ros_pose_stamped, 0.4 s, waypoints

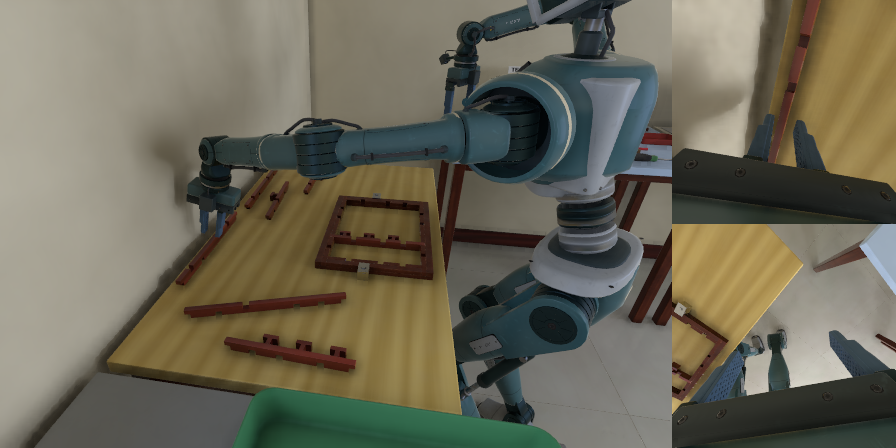R 400 -249 249, 0 0 -100, 0 -100 0, 110. L 592 517 56, 18 13 -97, -79 -57 -23, 26. Base. Camera -206 881 548, 61 -61 -50, -70 -71 0
right_pose: {position: {x: 0.4002, y: -0.2489, z: 0.2490}, orientation: {x: -1.000, y: 0.000, z: 0.000, w: 0.001}}
right_gripper: {position: 0.1100}
left_pose: {position: {x: 0.5915, y: 0.5169, z: 0.0555}, orientation: {x: -0.886, y: 0.450, z: -0.053, w: 0.101}}
left_gripper: {position: 0.0259}
base: {forward: 0.0000, left: 0.0000, turn_left: 0.000}

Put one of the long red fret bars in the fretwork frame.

right_pose: {position: {x: 0.4002, y: -0.2489, z: 0.2489}, orientation: {x: -1.000, y: 0.000, z: 0.000, w: 0.001}}
left_pose: {position: {x: 0.5948, y: 0.5233, z: 0.0183}, orientation: {x: -0.886, y: 0.450, z: -0.053, w: 0.101}}
base: {forward: -0.0002, left: 0.0000, turn_left: 0.000}
